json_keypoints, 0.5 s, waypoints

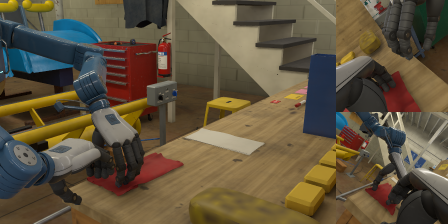R 555 -565 925, 24 44 -86, 43 75 51, 60, tips 21 26 176, 30 107 178, 6 107 178, -17 108 173, -39 110 155. L 617 -435 882, -2 -3 -100, -65 76 -1, 65, tips 22 -21 176, 30 -107 178, 6 -108 178, -18 -107 172, -39 -110 155. Camera 681 -1382 1345, 10 96 -28, 99 -11 -1
{"right": {"points": [525.6, -618.6, 1028.5, 537.7, -595.0, 904.9, 571.9, -535.5, 945.2], "thumb": [21.5, 26.2, 176.4], "index": [29.9, 107.0, 177.8], "middle": [5.8, 106.9, 177.6], "ring": [-17.5, 107.5, 172.6], "little": [-39.3, 110.3, 155.2]}, "left": {"points": [619.3, -431.2, 1002.3, 589.2, -402.7, 881.9, 644.1, -467.6, 882.8], "thumb": [21.7, -21.3, 176.0], "index": [29.8, -107.0, 178.0], "middle": [5.7, -108.1, 177.7], "ring": [-17.9, -107.5, 172.5], "little": [-39.2, -110.4, 154.7]}}

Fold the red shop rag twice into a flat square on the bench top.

{"right": {"points": [525.8, -618.5, 1028.5, 538.0, -594.8, 905.0, 572.0, -535.6, 945.1], "thumb": [21.5, 26.0, 176.4], "index": [30.2, 106.5, 178.0], "little": [-39.3, 110.5, 155.2]}, "left": {"points": [616.0, -427.6, 1001.7, 593.5, -407.8, 881.8, 631.9, -453.3, 881.8], "thumb": [21.6, -38.2, 174.5], "index": [29.8, -97.6, 177.0], "middle": [5.7, -102.6, 176.9], "ring": [-17.9, -99.0, 172.5], "little": [-39.3, -102.6, 154.7]}}
